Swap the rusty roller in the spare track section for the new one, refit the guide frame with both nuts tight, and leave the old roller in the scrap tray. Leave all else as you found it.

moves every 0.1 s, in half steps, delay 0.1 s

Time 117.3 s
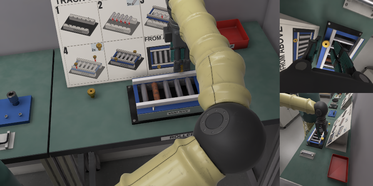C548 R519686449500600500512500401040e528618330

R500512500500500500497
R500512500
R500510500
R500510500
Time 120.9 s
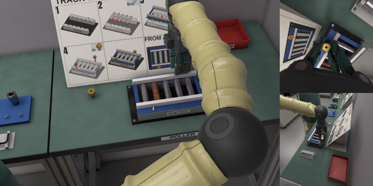C548 R519690449500600500535500406023e530622330

R500500500500470500500
R500500500500470500500
R500500500500470500500
R500500500500470500500
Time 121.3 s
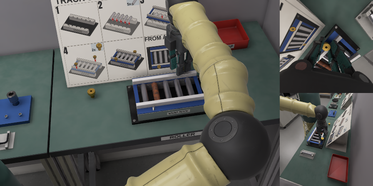C548 R519690449500600500556500417023e531624330

R500500500500470500500
R500500500500470500500
R500500500500470500500
R500500500500470500500
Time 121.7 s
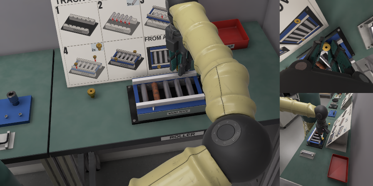C548 R519690449500600500574500432023e532626330

R499500501500470500500
R499500501500470500500
R500500500500470500500
R500500500500474500500
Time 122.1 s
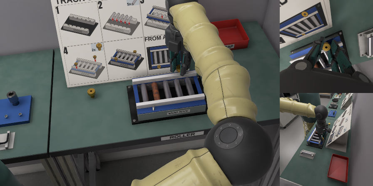C548 R519690449500600500587500451023e533628330

R500500500500484500500
hold
hold
R500500500500500500514
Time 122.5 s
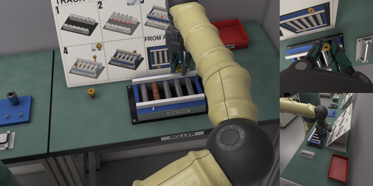C548 R519690449500600500592500460023e533629330

R500500500500500500513
hold
hold
hold
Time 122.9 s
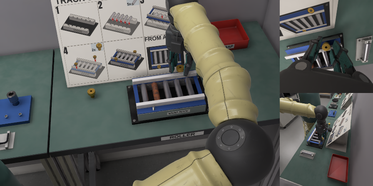C548 R520690449500600500592500460036e533629330

hold
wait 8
R499500501500506500500
R499500501500528500500
R499498499500550500500
